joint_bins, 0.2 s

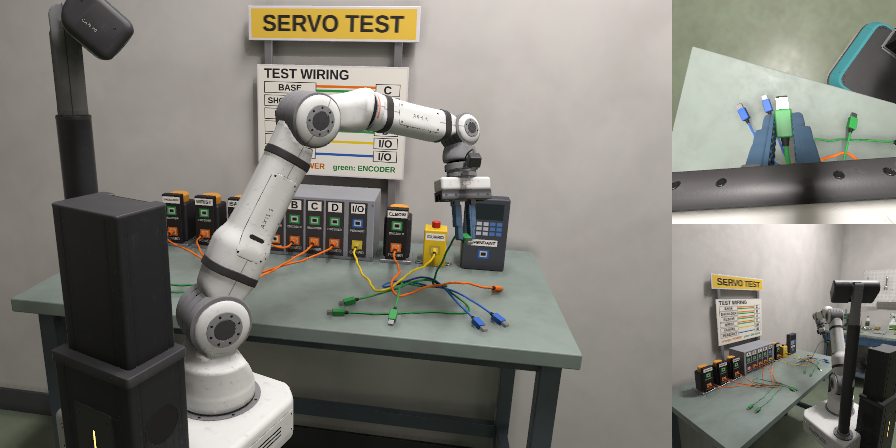R joints 30 23 79 -19 86 113, 485 -331 212, -28 -22 -93, -64 77 0, 16. Torso joints 386. Base. Camera -670 -654 557, 84 47 -27, 49 -87 2

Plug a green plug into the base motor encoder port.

134 132 95 124 134 66 1 128 128 128 128
